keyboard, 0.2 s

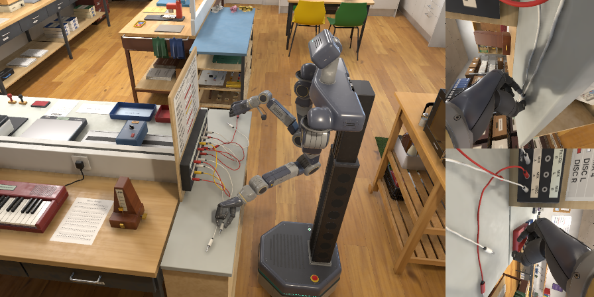R 60 1099 1757, -34 70 63, -88 -1 -47, 13, tips 15 27 125, 15 67 125, 7 43 74, -10 40 66, -21 39 60. L -9 1209 1022, -25 70 -67, 97 13 -22, 6, tips 13 -33 123, 15 -64 125, 7 -44 74, -9 -40 66, -21 -39 60. Base. Camera 1222, 0 61 79, 100 1 0

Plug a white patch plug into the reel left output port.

R> d3 r7 s24 q8 x1 L> z2 thumb 0 -4 -1 index 0 3 -1
